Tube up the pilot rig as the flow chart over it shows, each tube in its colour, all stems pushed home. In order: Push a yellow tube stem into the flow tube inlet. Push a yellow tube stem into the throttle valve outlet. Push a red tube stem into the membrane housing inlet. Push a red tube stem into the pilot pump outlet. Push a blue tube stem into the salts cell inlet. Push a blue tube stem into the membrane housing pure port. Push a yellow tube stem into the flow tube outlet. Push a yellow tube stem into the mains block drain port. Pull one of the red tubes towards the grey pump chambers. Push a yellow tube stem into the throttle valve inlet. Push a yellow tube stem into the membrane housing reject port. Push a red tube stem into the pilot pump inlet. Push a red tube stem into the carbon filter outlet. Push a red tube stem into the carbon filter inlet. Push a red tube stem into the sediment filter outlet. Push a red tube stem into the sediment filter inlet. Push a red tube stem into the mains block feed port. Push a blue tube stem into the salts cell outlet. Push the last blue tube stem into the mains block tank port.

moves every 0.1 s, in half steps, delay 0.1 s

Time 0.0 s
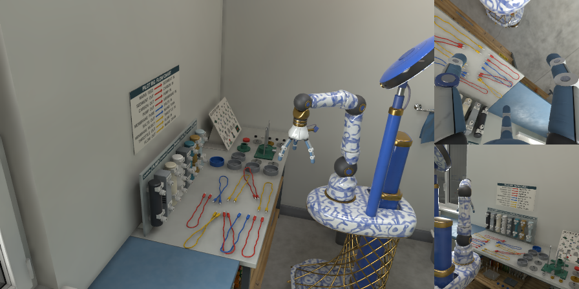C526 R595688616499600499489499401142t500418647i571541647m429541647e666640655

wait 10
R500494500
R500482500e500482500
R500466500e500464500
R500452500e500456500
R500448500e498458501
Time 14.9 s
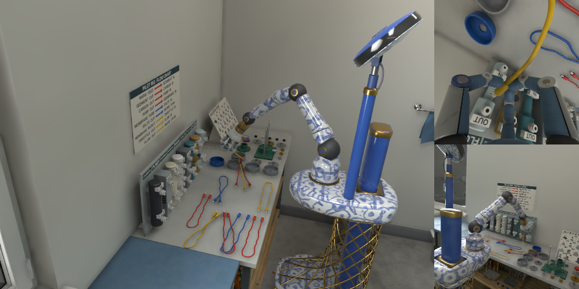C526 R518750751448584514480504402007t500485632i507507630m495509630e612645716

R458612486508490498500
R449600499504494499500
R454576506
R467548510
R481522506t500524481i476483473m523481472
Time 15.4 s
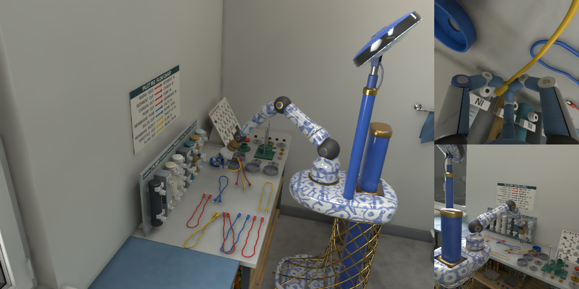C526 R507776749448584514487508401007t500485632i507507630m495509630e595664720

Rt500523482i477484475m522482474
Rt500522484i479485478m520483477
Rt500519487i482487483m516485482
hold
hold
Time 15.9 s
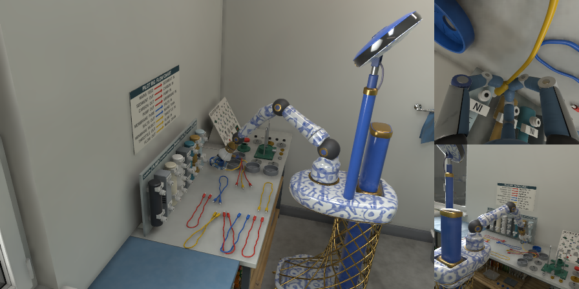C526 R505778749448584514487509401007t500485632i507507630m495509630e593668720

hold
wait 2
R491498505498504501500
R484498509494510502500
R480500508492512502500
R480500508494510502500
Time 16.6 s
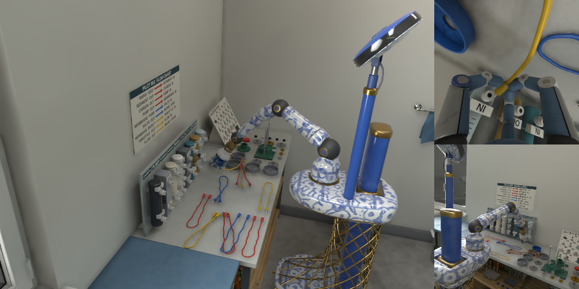C526 R503777750448584514482506402007t500485633i507507630m495509631e592669720

R481498508
R485498505
R487500504
R487498504
R492492502
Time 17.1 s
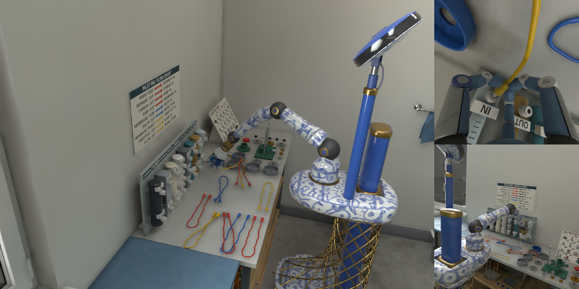C526 R498778752448584515479504402007t500485633i507507630m495509630e590672720

R494486502498502501500t500522484i479485479m519483478
R490478503496506499500t500524481i477484475m521482474e494492487
R487474504493510498500t500525479i475483471m522481470
R478476504493512498500t500526479i474483471m522481470
R470484505493512498500
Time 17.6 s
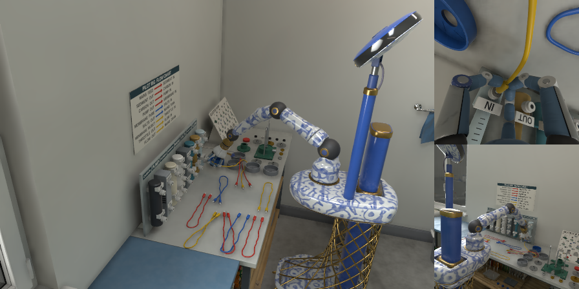C526 R498775752451586514474500403007t500485633i508506630m497509631e589672718

R470494503
R466494504500502500500
Rt500526478
R476496503
hold
Rt500526479i472484471
R478496503m520482471
R489496499t500519485i479488481m514486480
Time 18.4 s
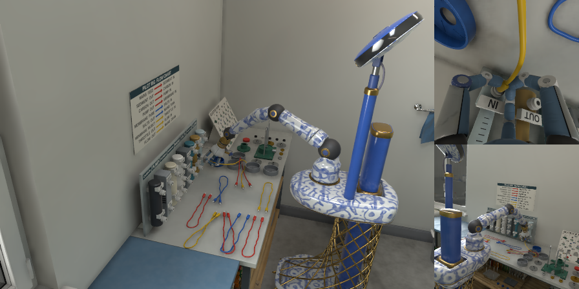C526 R495774753453587513470498405007t500485633i510506630m498508631e586674716

R503496495t500505495i495497496m499495495
R506490494t500495500i508504502m486503501
R508484493t500494500i511506502m484504502
R520476490t500495500i513507503m485505503
R536472487t500497500i507504502m491502502
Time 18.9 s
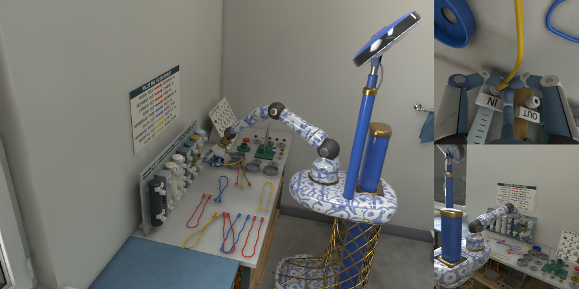C526 R496772752452587514470499405018t500480633i513508631m488510631e587671716

R557460483t500499500i502501501m497500501
R577450477496506499500
R581456469477534501500
R571470466458564500500t500501500
R553490467449584499500
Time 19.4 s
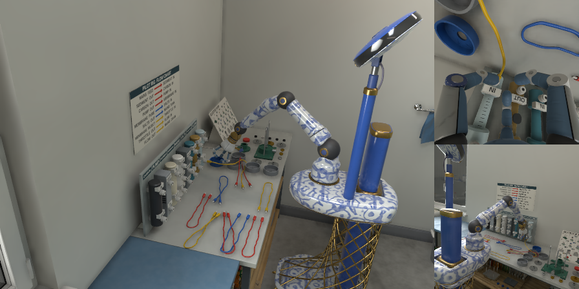C526 R512762746453587513460492409030t500477633i520512633m481512633e598654713

R537504470446592495500
R527512471446596495500
R525512472450596494500
R525512473453598491500
R525510473455598491500
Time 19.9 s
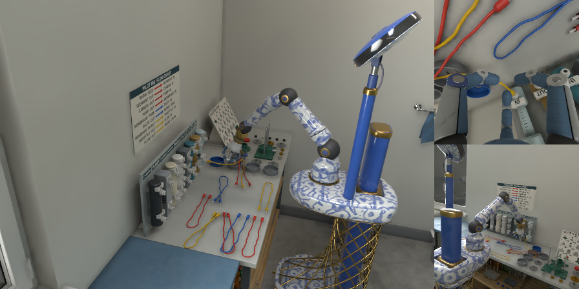C526 R523763738463593506409464480029t500478633i520511633m481512633e598648704

R525512472457600490500e475502458
R525512473459602488500e472504456
R525512472462602484500
R525512473464602484500
R525512473468602483500
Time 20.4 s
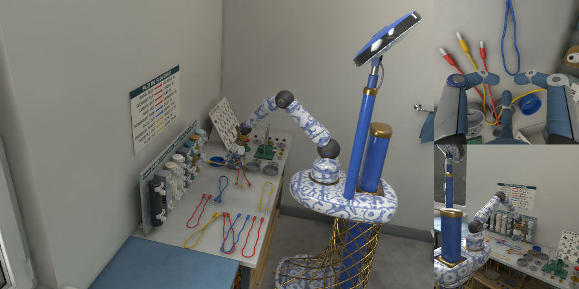C526 R530766730474597498433484573029t500478633i520511633m481512633e591649693

R525512472469602480500
R525512472473604479500
R525514473475604478500
R525512473476604476500
R525512473477606473500
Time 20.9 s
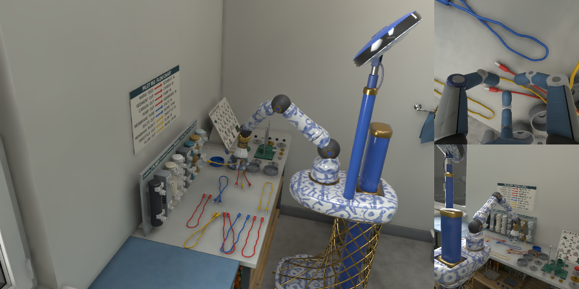C526 R538769723485598490523513597029t500478633i520511633m481511633e586652684

R525514472481604472500
R525520473485600471500e474528464
R523540478488588474500e469542474
R518560482491570478500
R510564491494540487500
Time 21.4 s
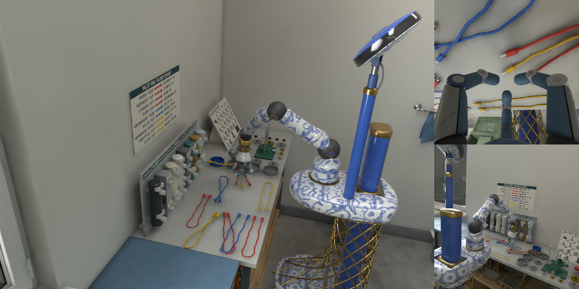C526 R544775716495598483593511536029t500478633i520511633m481511633e579659676

R503554497
R502530499
hold
hold
hold
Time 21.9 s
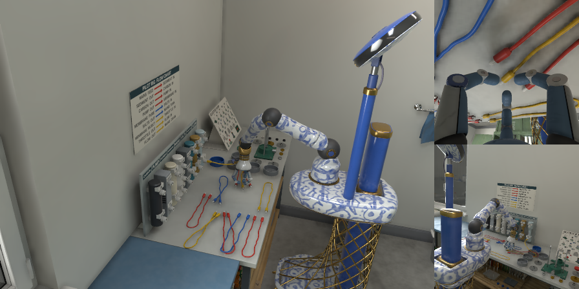C526 R546786714498598481598506519029t500478633i520511633m481512633e575666677

R500502500
R500506500
R502508501
R502508501
R504508501
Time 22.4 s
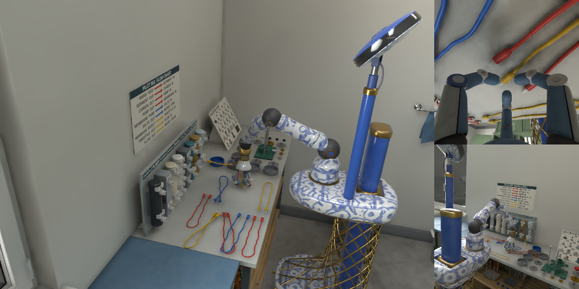C526 R546787715498598481598506519029t500478633i520511633m481512633e575667678

R504510501
R502510501
R501510502
R500510500
R500510500
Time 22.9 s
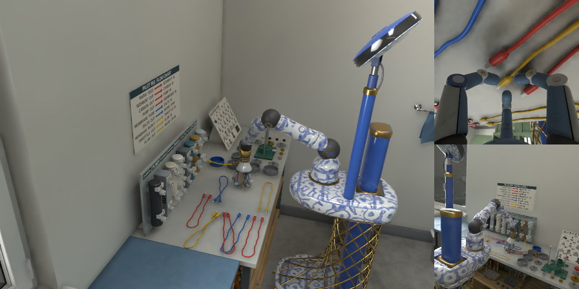C526 R547790715498598481598506519029t500478633i520511633m481512633e574669679

R500510500
R500510500
R500510500
R500500500
hold
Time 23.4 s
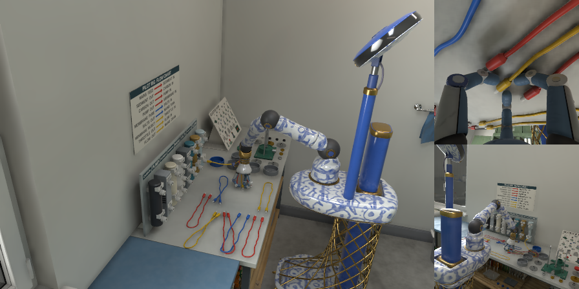C526 R547793715498598481598506519028t500478633i518511632m481512633e573670679

R499498498
hold
hold
hold
R502504499500504500500t500502500i498499500m502499500
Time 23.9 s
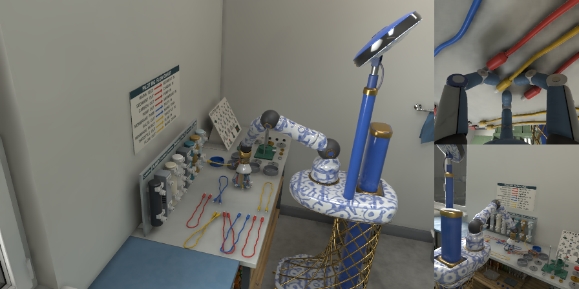C526 R547792715498598481598506519028t500478633i519511633m481512633e573670679

R502510499499506498500t500505500i495497500m505497500
R501512498499504498500
R501512498t500504499i497498501m505497499
Rt500499500i498499502m505497500
Ri498499502m500499499
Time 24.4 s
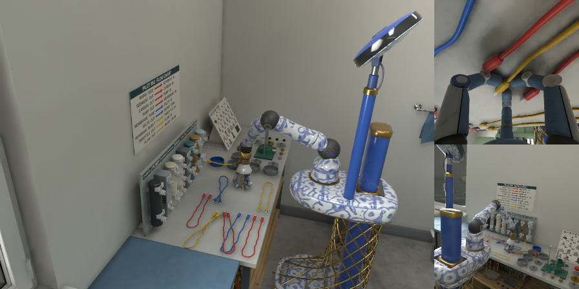C526 R547793715498598481599505516017t500482633i513508630m486509633e573671679

R499506496
R499504496t500506497i497498499m507496496
Rt500516490i486492488m519489485
R499502498t500523482i477486476m527484473
R499494498t500524481i476485474m526483471
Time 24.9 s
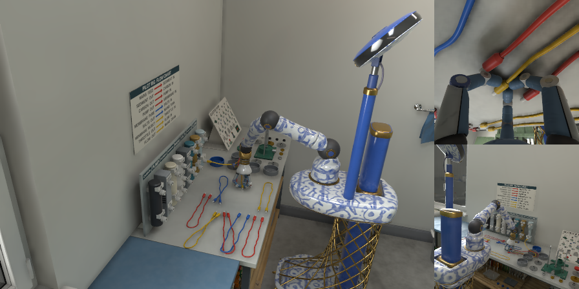C526 R547793715498598481599505516009t500483632i509507629m493508630e573671679

R500484500i478485476m521482474
R500476500t500522485i479486479m520483477
R502476499t500519487i481487483m517485481
R500484500t500518488i483488485m515485483
Rm516485483
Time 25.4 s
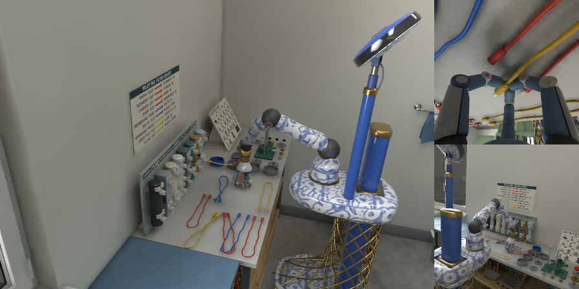C526 R547789714498598481599506516008t500485631i508507629m496508630e574668678

Ri482487484
hold
hold
hold
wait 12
R500496500
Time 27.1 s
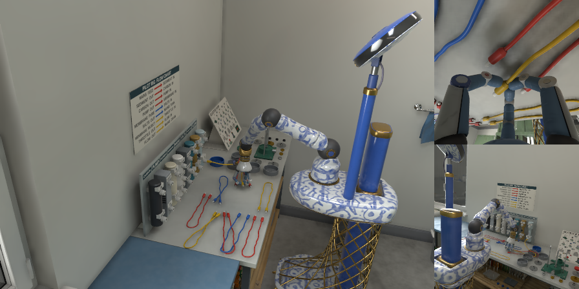C526 R547789715498598481599505516008t500484632i508507630m496508630e574667678

R500480500
R502458499501496502500
R498436494502480506500
R497426489502456508500
R493448483506428513500t500520486i481487481m517484480
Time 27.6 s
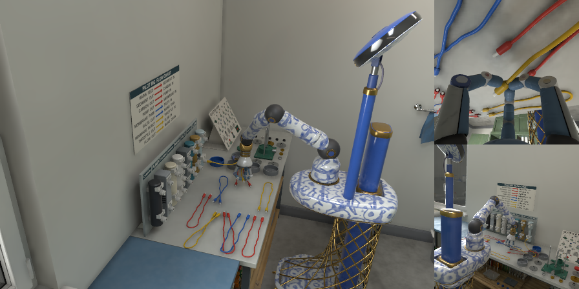C526 R547778714497598481596508527008t500484632i508507630m496508630e578661676

R490476480507408517500t500522484i478485478m520483476
R489494476506398519500t500524481i476484474m522482472
R489498476506396519500t500525480i475483472m523481470e514482506
R491500478506394519500e512486505
R491500476508396519500
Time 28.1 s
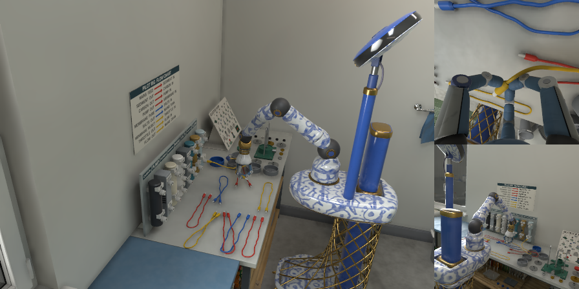C526 R544773708497599485538515591007t500485632i508507630m496508631e583653676

R491500476507396517500
R489498476507394517500
R489498478508394514500
R491498478508396514500
R491500476508394514500
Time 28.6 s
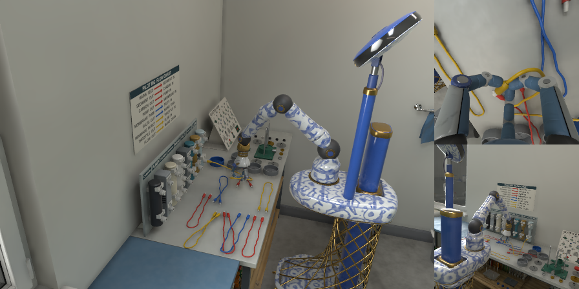C526 R541773702496599489444507582007t500485632i508507630m496508631e587649679

R489500478508394514500
R489498476508394512500
R489498476509396510500
R489500478509394510500
R491500478509394510500
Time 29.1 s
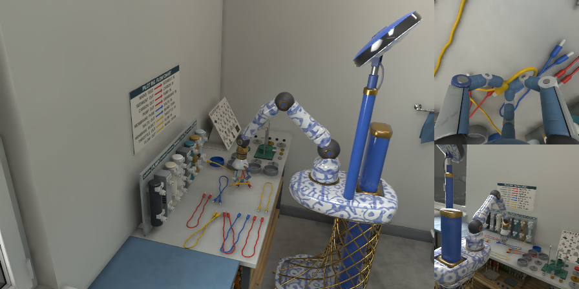C526 R538773696494600492400494498007t500485632i508507630m496508631e589647682

R491500478509396510500
R491500476511396509500
R489500476511396507500
R489498478510394505500
R491500478512396505500e499502504
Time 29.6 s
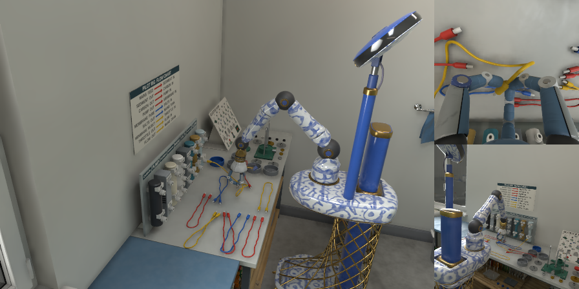C526 R535773689493600496447493416007t500485632i508507630m496508631e590647686

R491500478512394505500e498502501
R491500476511394503500
R489498478511396503500
R489498478511396503500
R487498483514398504500
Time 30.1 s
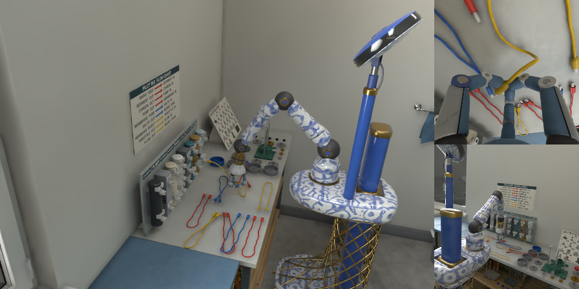C526 R533773683492600500542503409007t500485632i508507630m496508631e590648688

R477494507516414510500
R465490538515444516500
R458484574508504527500
R453480600496560535500t500524481i476484474m522481472
R453478613483586541500
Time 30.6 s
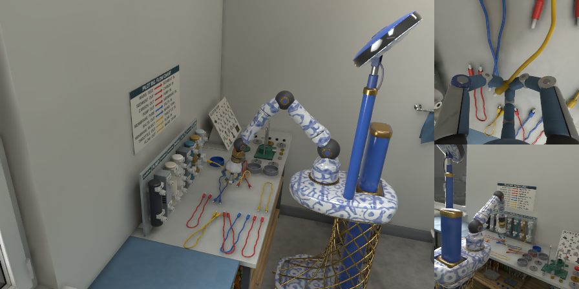C526 R524771693476597506572522434007t500485632i508507630m496508631e591648691

R452480617477594542500t500525480i475483472m523480470
R450486616471592542500i475483471
R443498609470582540500
R433524587478558530500
R426546558487532519500
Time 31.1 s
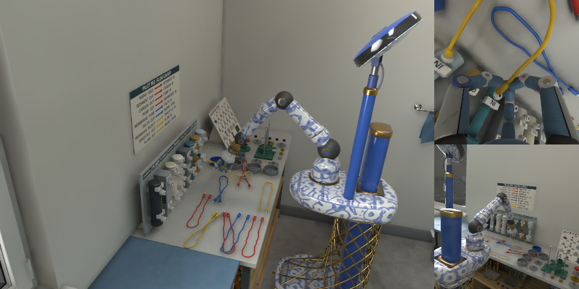C526 R509768722451586514497514401007t500485632i508507630m496508631e591651698

R437550532
R457538517
R479520506499502502500
Rt500524481i475484473m522481472
Rt500522483i477485477m520482475
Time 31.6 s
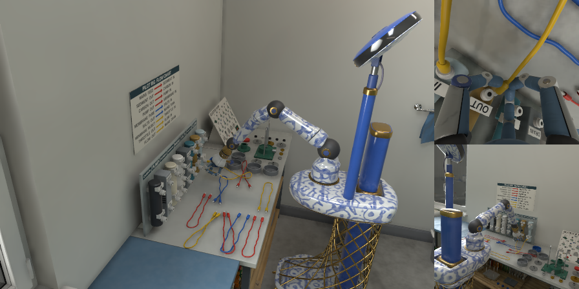C526 R496777729448584514488510401007t500485632i508507630m497508631e583665704

Rt500520487i481487482m517484481
hold
R498500501498504501500t500520486m517484480
R490498503492512502500
R482498503489520503500
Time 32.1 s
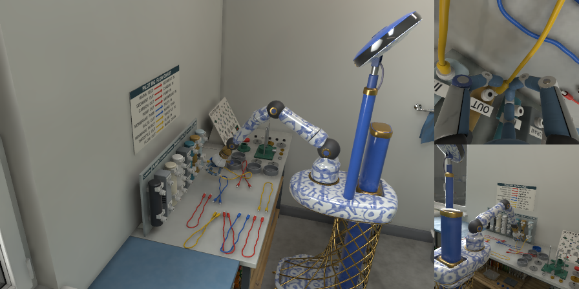C526 R496777729447584515486508401008t500485633i508507631m497509631e583665704

R483500505490516503500
R485500505
R487498504
R489498503
R492496502
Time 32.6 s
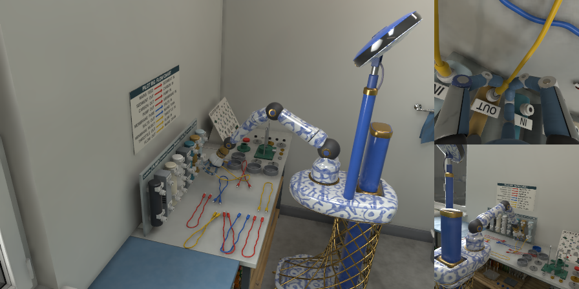C526 R492777730448584515477503403008t500485633i508507631m497509631e582668704

R492488502500500500500t500522483i478485477m519482476
R490480503498504499500t500524481i476484474m521481472
R486476502493510498500t500526478i474483470m523480468
R476478503491512497500
R468484504493510498500
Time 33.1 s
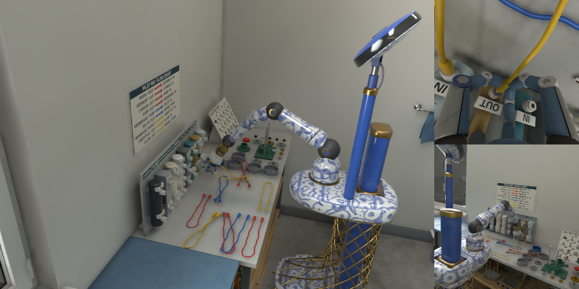C526 R491774730450586514472500404007t500485633i509507631m498508631e582668704

R468490505496506499500i473483470e484518490
R464494505e485520492
R473498502
hold
hold
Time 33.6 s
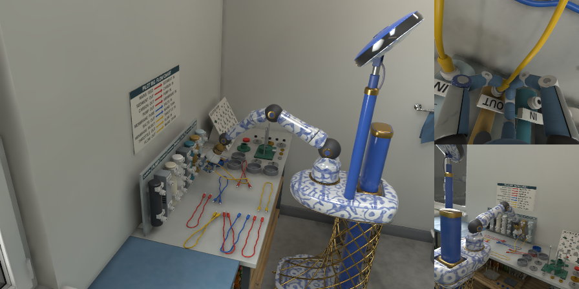C526 R489774731453587513468497405008t500485633i510506631m499508631e580671703

R489498499t500524481i474485474m519484473
R500496494t500513490i486492488m507492487
R504492493t500499498i502501499m491502499
R508486491t500494500i509505502m484506501
R518478490t500494500i511506503
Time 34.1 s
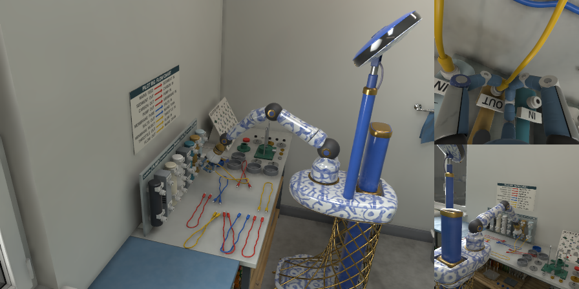C526 R489773730452587513468497405011t500482633i510506630m495509630e581668703

R534474488t500495499m488502502
R550466485t500498500i504502501m494499501
R562458477498504499500
R561460454488524493500t500501500
R548474431474546485500
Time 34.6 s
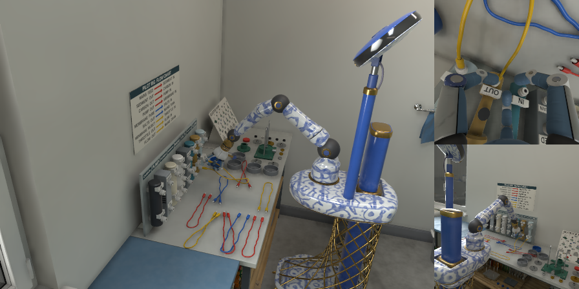C526 R501764726452587514465496406029t500477633i520511633m481511632e588656700

R516498416464566479500
R489518409461580474500
R473528406464588471500
R470530407472592471500
R470534409479592471500
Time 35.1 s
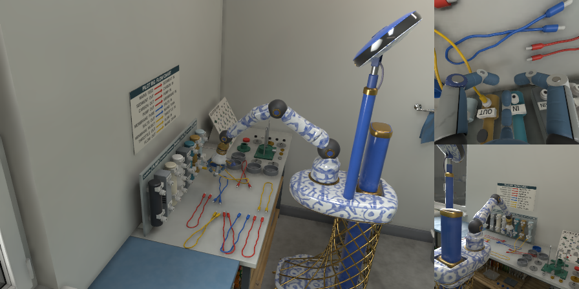C526 R503767702479598508413485454029t500478633i520511633m481511632e581656681

R472542414485588471500
R477560432491572476500
R484574453495548483500
R493566477498524492500
R498550494
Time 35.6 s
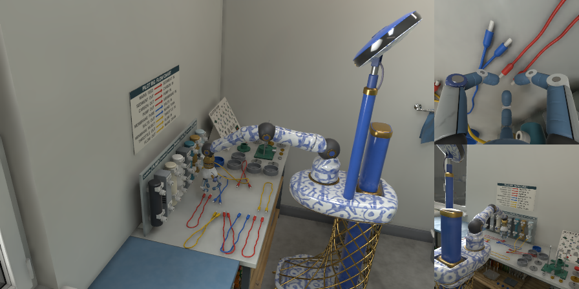C526 R498782684505600503401504516029t500478633i520511633m481511632e568683669

R501526502
hold
R500500500498500501500
hold
hold
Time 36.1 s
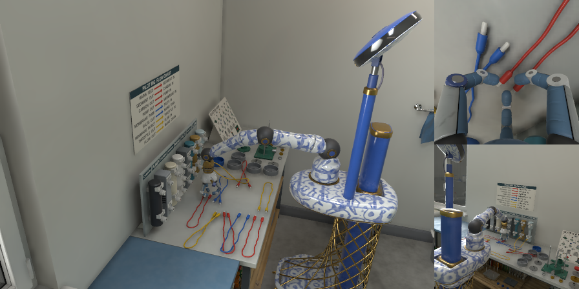C526 R498787684504600502402504517029t500478633i520511633m481511632e567688669

hold
R500502500
R498506501
R498510501
R498510501
R498508501
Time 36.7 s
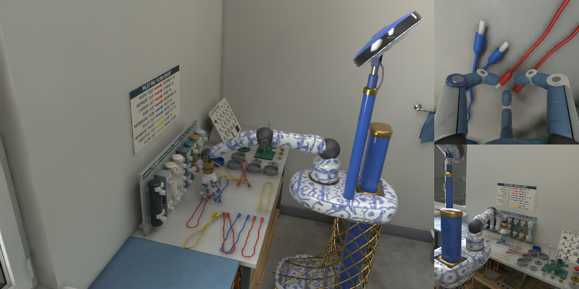C526 R497788684504600502402504517029t500478633i520511633m481511632e566690669

R498508501
R498508501
R499508498
R500510500
R500510500
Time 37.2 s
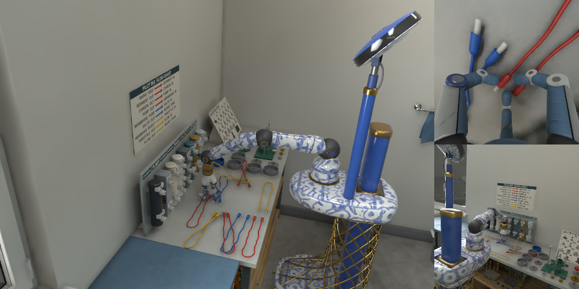C526 R497791684504600502402504517029t500478633i520511633m481511632e566692670

R500510500
R500510500
R500510500
R500508500
hold
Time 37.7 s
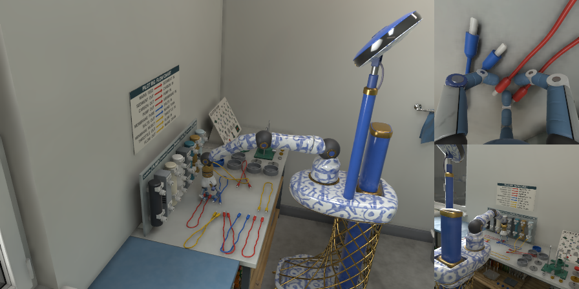C526 R497793684504600502402504517029t500478633i519511632m481511632e566694670

R500498500
Ri500500501
hold
hold
hold
